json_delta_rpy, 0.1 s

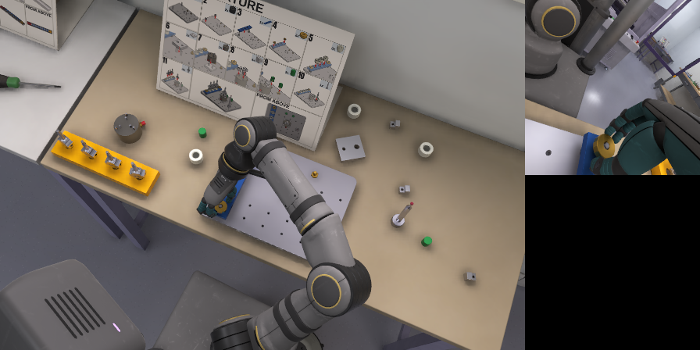R 295 170 63, 0 0 -100, -91 42 0, 30, tips 13 18 105, 17 60 105, 3 61 105. Base. Camera 9 -63 1126, 34 16 -93, 44 -90 1

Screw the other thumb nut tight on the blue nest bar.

{"arm": {"grip": 0.27, "thumb": {"thumb_x": 0.0, "thumb_y": 1.1, "thumb_z": 0.0}, "index": {"index_x": 0.0, "index_y": -2.0, "index_z": 0.0}, "middle": {"middle_x": 0.0, "middle_y": -1.5, "middle_z": 0.0}}}
